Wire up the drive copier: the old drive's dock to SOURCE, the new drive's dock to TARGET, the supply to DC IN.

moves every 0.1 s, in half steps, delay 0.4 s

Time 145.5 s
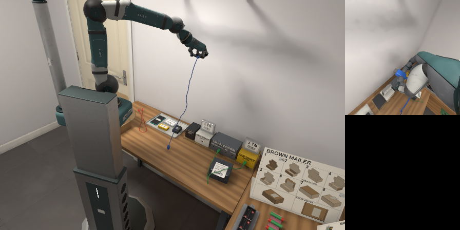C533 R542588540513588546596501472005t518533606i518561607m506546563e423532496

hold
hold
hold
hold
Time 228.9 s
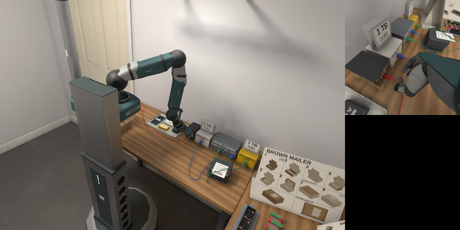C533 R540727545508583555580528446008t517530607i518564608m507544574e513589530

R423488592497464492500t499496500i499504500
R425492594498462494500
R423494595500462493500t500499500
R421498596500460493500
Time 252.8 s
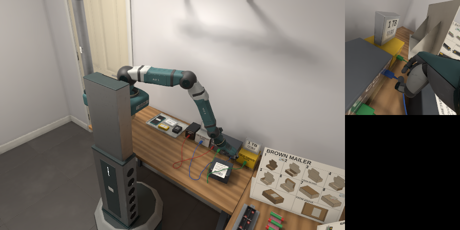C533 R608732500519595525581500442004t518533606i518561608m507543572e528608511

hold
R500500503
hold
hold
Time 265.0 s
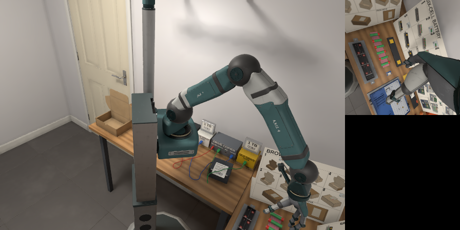C533 R609674360452588497587547483096t516488623i521606624m504606626e560555406

R562468586501456509500t500504500i500502499m500495500
R565472586503456508500t500503500i500498499m500495500
R568476587500456507500t499503499i500499498m500495500
R568478587500458507500t500502500i500506498m500499500
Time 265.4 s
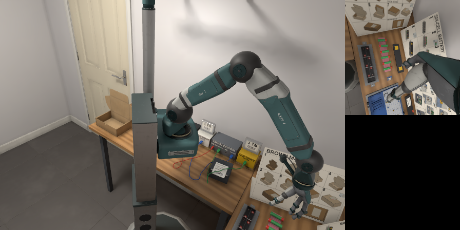C533 R615671369451586490587549497094t515491624i521599626m504602625e562553412

R568482584501458504500t500512501i500501500m500496500
R571486582501458504500t500504500i500500499m500495500
R573492581501460504500i500492499
R573494581500462503500t500499500i500503499m500499500
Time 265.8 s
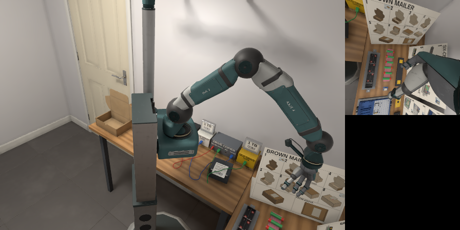C533 R629664388452584473579554528082t515498625i521593628m504596625e567553421

R573494581500462503500t500512500i500498501m500495500
R572494579500462503500t500503500i500498500
R573496578500462503500i500492499
R573496578500464503500t500499500m500497500
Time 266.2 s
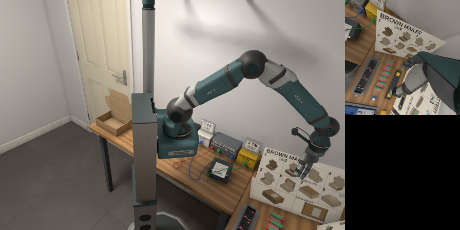C533 R642661402458582462567557548073t515505625i521594627m504592625e575557429

R572502579500468503500i500505500m500499500
R569510578500470503500t500512499i500499500m500495499
R565528576500476500500t500500499m500499500
R557540572500482500500t500509499i500488499m500495499
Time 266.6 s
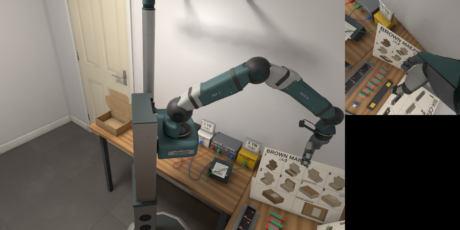C533 R657660418468581451551558564064t515510625i521590627m504587625e584566436

R543536556500488500500t500495500i500497500m500502501
R526524536t500496500m500502500
R512512516500496497500
R504506505
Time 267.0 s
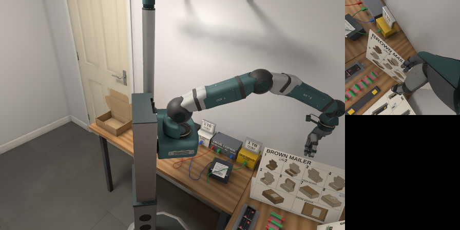C533 R674662436479580444532559574056t515514624i521588626m504583625e593580444

hold
hold
hold
hold
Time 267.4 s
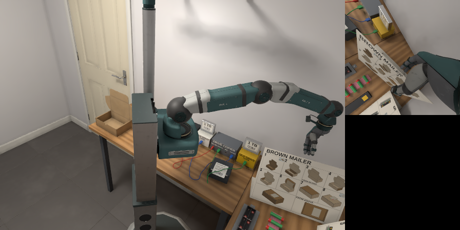C533 R680667444482580443528559575059t515510624i521584626m504584625e598592448

R510524507500502500500t500502500i500498499m500498500
R521550512500504500500t500506500i500499500
R519568509500506500500t500505500i500497500m500496500
R512562499500504500500t500505500i500495500m500495500
R500554490500504500500t500504500m500495500
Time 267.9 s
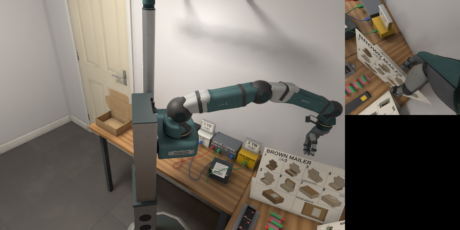C533 R681667445483580443528559576060t515510624i521585626m504585625e598592448

R496546488t500504500i500495500m500495500
R497528492t500503500i500495500m500495500
Rt500506499i500495499m500498499
Rt500501500i500498500m500498500
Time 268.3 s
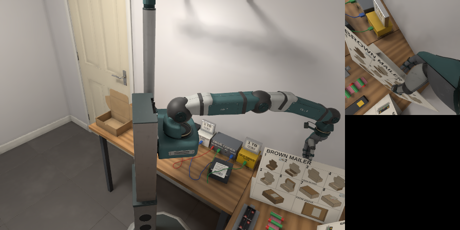C533 R684679446481580444530559575051t515515624i521581626m504581625e601605449

R499500498t500506500i500496500m500498500
Rt500502501m500496501
Rt500510500i501489500m500489500
Rt500510500i501489500m500488500
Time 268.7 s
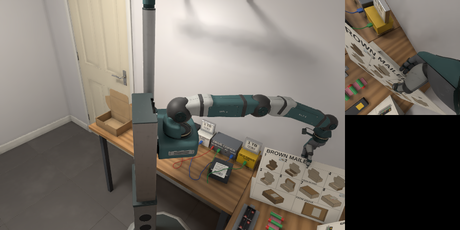C533 R683685444480580444531559574041t515519624i521575625m504575625e601608448

Rt500505499i500497499m500498499
Rt501516495i499491497m500496498
Rt500499500i500499500m500499500
Rt501508498i500492499m500495500
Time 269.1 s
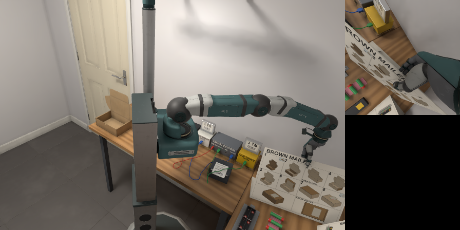C533 R683685444480581444531559574033t515523624i521571625m504572625e601608448

Rt501514494i500489496m500493498
Rt502523491i499484494m500491497
Rt502517493i499490496
Rt501508497i499494498m500498500
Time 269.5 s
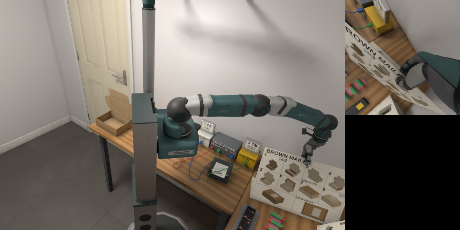C533 R683685444480581444531559574009t516537622i521560624m504563624e601608448

R501500502t501509497i500493498
Rt502516493i500488495m500497499
Rt502518492i499487495m500496498
Rt502520491i499486494m501494498
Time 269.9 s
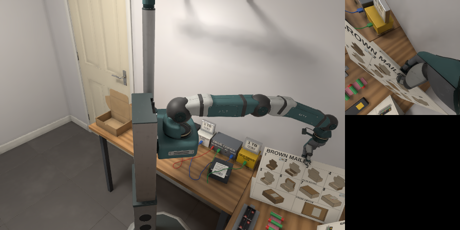C533 R683685444480581444531559574000t516541621i521555623m504556623e601607448

Ri499486494
Rt502521491i499485494
R500500500
R500492500t502522490m500495498
R500480500
R499466498t503522490i500483493m500493498
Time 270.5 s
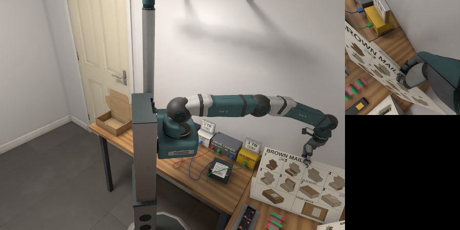C533 R683685444481581444531559574000t516541622i522554623m505555623e601608448

R494456499
R493442500
R491434501
R491428501t502525488i495487493m500493496
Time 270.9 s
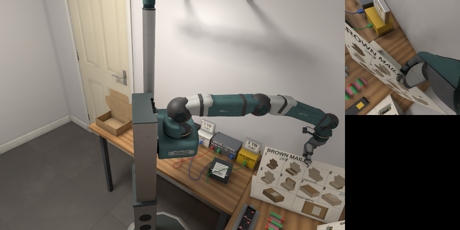C533 R683683444480580444531559574000t516541622i520554624m505555624e601607448

R488428501
R490428500
R490432500
R492448499
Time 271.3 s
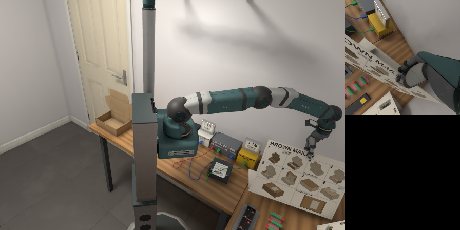C533 R682671444481581444531559575000t516540623i525551624m505555625e599598448

R494464499t504524488i500484492
R496482501
R498490501
hold
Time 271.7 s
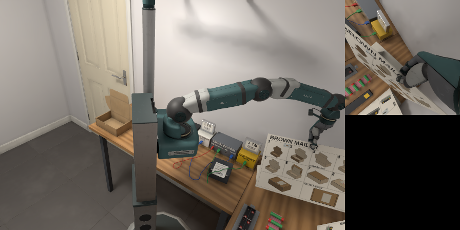C533 R680657444481581444531559575000t515541623i520554624m505554623e597589448

hold
hold
R464496509500502500500
R427496515
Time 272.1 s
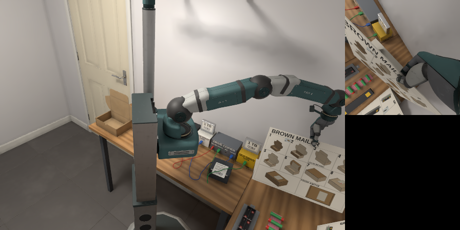C533 R679654444481581444531559574000t515541623i517553624m505554623e596586448

R399492521500502500500
R393494523500504500500
R394496524
R394498524500504503500
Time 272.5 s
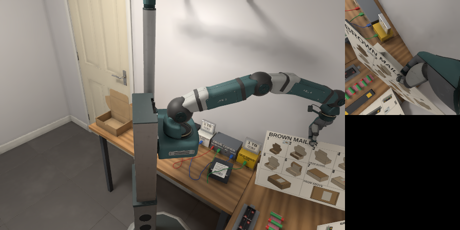C533 R676654445480581444531559574000t515541623i517553624m505554623e594582448

R395496529500504503500
R396496533500504500500
R399496541500504500500
R403498550500504503500
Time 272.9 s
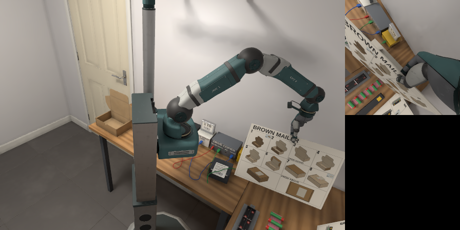C533 R657653449480581445533559574000t515541623i517553624m505554623e579560450

R407498555500504503500
R408498557500506503500
R408498557
R409498558500504500500
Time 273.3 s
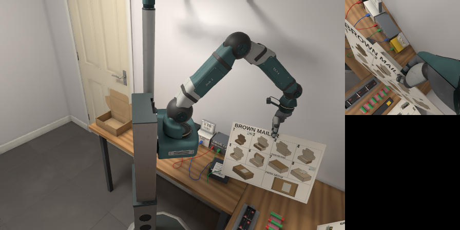C533 R633653457478581446535558573000t515541623i517553624m505553623e565547452

R412498559500504500500
R410498560500506503500
R409498558
R409498558500504503500
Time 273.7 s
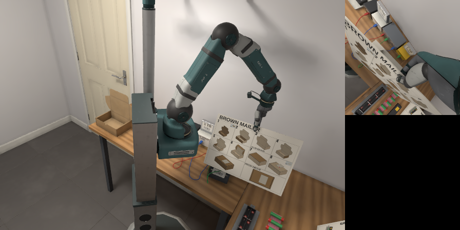C533 R614653469476581446536559572000t515541623i517553624m505554623e553541455

R409498558500504500500i503483492
R409498558498506501500
R409498558500506503500
R410498560
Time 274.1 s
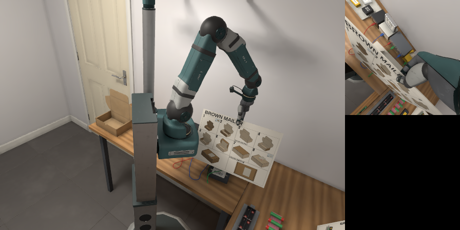C533 R597653479474581447538558572000t515541623i517553624m505553623e541536456

R409498558498504504500m499495498
R409498558498506504500
R408500557497506502500
R407500555497504502500m501496499
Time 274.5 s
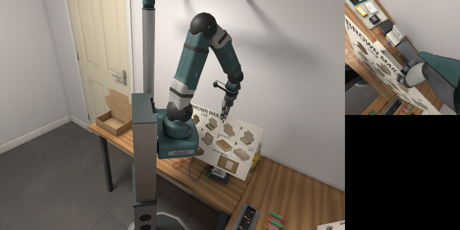C533 R576653492472581449540558571000t515541623i517553624m505553623e532534457

R404498552497504502500
R403498550497504502500
R404500547496502501500
R404504547496502501500t504524488m500495497
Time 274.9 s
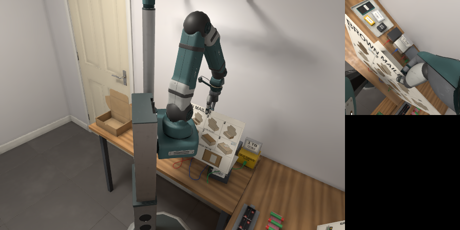C533 R559653502470580449541560569000t515541623i517553624m503553623e526533457

R404508547
R405514546497502500500
R420532540497502500500
R439554532497502500500
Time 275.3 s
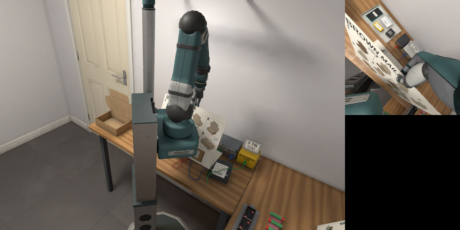C533 R537653513468578447541562567000t515541623i517553624m504553624e522533459

R466570522497502500500t503524488m500496498
R488574511
R501562504
R503540500
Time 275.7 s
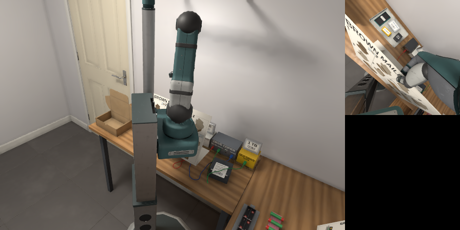C533 R520657521468578446542563565000t515541623i517553624m504553623e519535467

R502520499
R500510500
hold
hold
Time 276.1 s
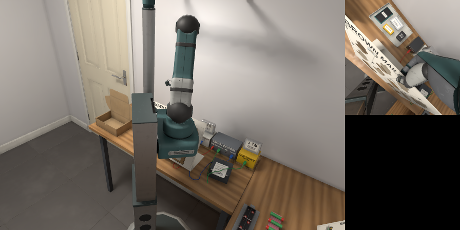C533 R515672523467577445543564564000t515541623i517553624m504553623e519540481

hold
hold
R500512503
R497526507
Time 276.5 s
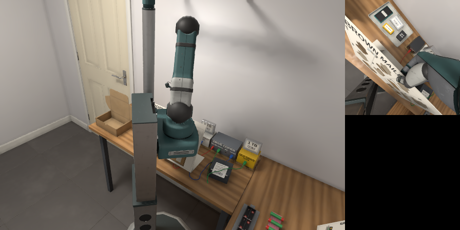C533 R515674523467577445543564564000t515541623i517553624m504553623e519541483

R497532510
R500528510
R503522508
R504520505
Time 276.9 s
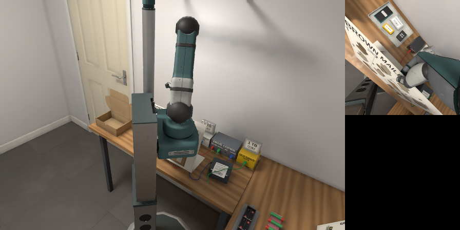C533 R515676524467577446543563564000t515541623i517553624m504553623e519541484

R504516505
R504512505
R504506505
R503504500
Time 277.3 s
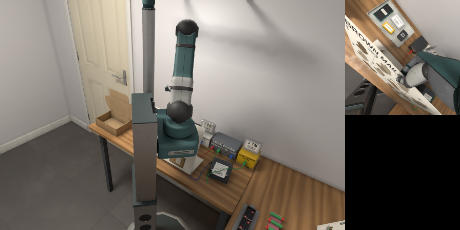C533 R515681526467577445543564564000t515541623i517553624m504553623e520545490

R502504499
R500504500t503524488m500497499
hold
hold
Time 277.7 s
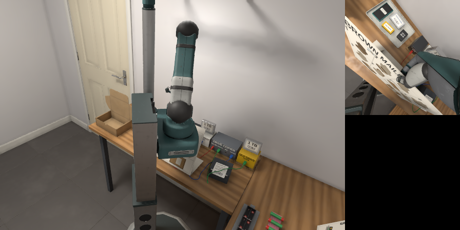C533 R516684527467577445543564564000t515541623i517553624m504553623e520547493

hold
R500502497500500500500t501513495i502490496m500499500
Rt500501500i500499500m501500500
Rt500498500i499502500m500502500
Rt500497500i499504500m500504500
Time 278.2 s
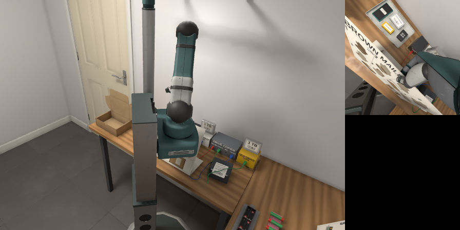C533 R516684527467577446543563564000t515540623i517553623m503553623e520547493

hold
Ri500501500
R500498500t500487500i500512501m500509500
Rt500482501i500516501m500515501
Rt500484501i502516501
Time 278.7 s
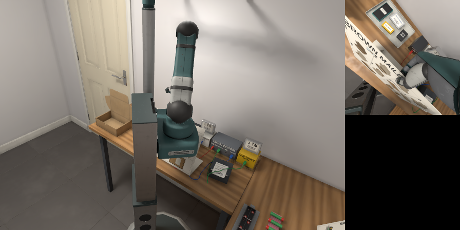C533 R516684527467577446543563564004t515536623i516555623m503556623e520547493

Ri502511501m501511502
Rt500496500i504506501m501507501
hold
hold
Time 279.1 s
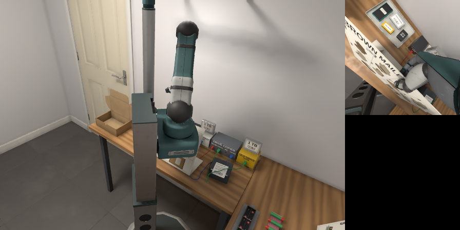C533 R516684527467577446543563564030t515523624i516568624m503568624e520547493

hold
R502486503t501498500i500502500m500502500
R507460510500502500500
R510438510500504500500t500496500i500504500m500503500
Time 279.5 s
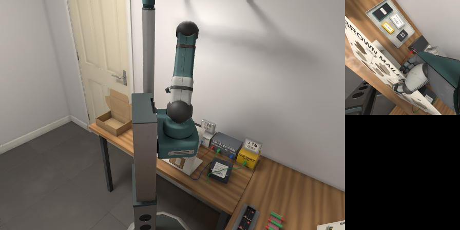C533 R516684527467577446543563564043t515517624i520576625m504576625e520547493

R508428504
R498424487500500500500t500492500i500508500m500507500
R483420466500494500500
R470416445500490500500t500490500i500509500m500510500
R463414435498488501500t500492500i500507500m500508500
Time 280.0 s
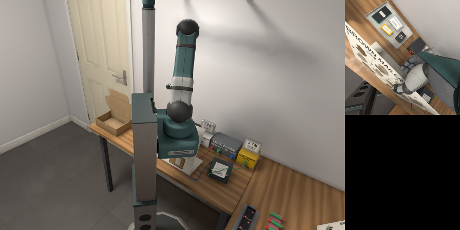C533 R517677528467577446544563564048t515515624i521578626m504579625e520544488

R468428442497490500500t500492500i500507500m500508500
R479450461497492500500
R490474480
R497488492
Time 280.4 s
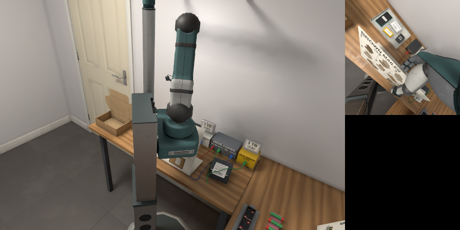C533 R514661522468578446542563566064t515507624i521587626m504586626e518536471

R499496498498498501500
R500498500
hold
R500500500500500500500
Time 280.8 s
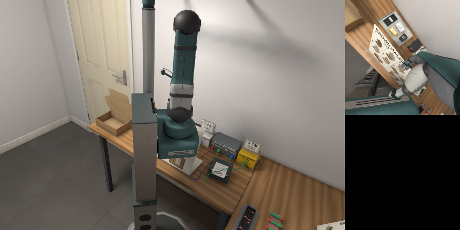C533 R509650513471578444538563568079t515499624i521593626m504594626e516532455

hold
hold
hold
hold
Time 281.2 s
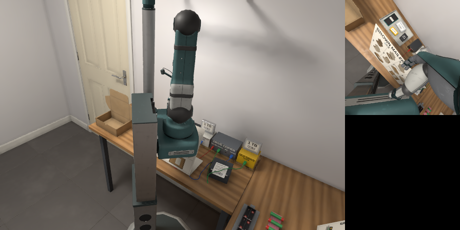C533 R509649513472577443537563568080t515499624i521594626m504594626e516532454

hold
hold
hold
hold
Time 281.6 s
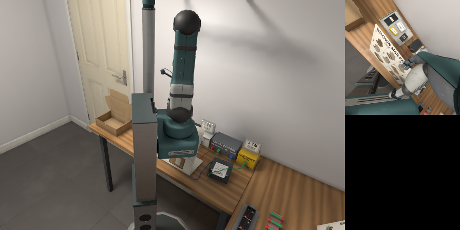C533 R509649513472577443537563568080t515499624i521594626m504594626e516532454

hold
hold
hold
hold
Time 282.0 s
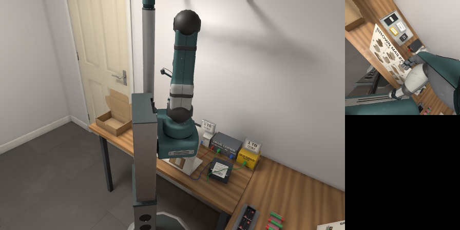C533 R509649513472577443537563568080t515499624i521594626m504594626e516532454

done
